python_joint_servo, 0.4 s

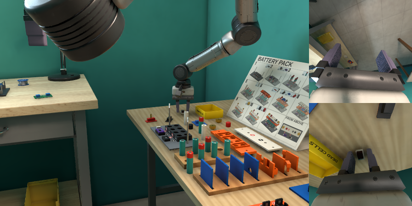R joints -14 38 -1 68 44 -59 67, 253 -550 26, 0 0 -100, 99 15 0, 33. L joints 38 35 -43 117 56 -115 57, 442 193 394, 0 0 -100, 0 100 0, 94. Torso joints 582. Base. Camera 56 836 439, 22 -94 -26, -97 -23 -1
right.servo_j([-0.242, 0.666, -0.025, 1.195, 0.770, -1.029, 1.176])
right.gripper.move(0.033)
left.servo_j([0.671, 0.613, -0.752, 2.048, 0.983, -2.009, 0.997])
left.gripper.move(0.094)
torso.move(0.582)
base.move(0.000, 0.000, 0.000)

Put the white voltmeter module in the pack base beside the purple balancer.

right.servo_j([-0.229, 0.659, -0.030, 1.168, 0.769, -1.016, 1.163])
right.gripper.move(0.008)
